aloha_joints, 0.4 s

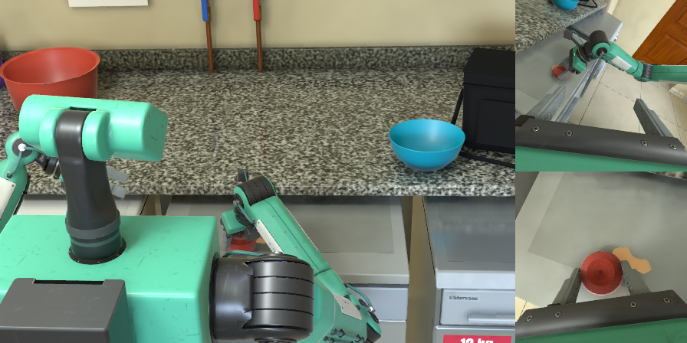R joints 43 17 -37 86 -147 79 8, 737 -108 32, 48 24 -84, 47 -88 2, 63. L joints 42 28 -16 110 -88 86 -15, 567 111 273, 10 -89 -45, -94 -23 24, 110. Torso joints 630. Camera -921 -344 1119, 87 10 -48, 9 -100 -5
[0.727, 0.484, -0.281, 1.921, -1.538, 1.505, -0.257, 1.00, 0.750, 0.303, -0.647, 1.505, -2.557, 1.381, 0.134, 0.57, 0.630]

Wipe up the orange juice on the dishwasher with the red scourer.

[0.728, 0.483, -0.282, 1.920, -1.538, 1.505, -0.257, 1.00, 0.746, 0.394, -0.602, 1.490, -2.473, 1.351, 0.052, 0.49, 0.630]
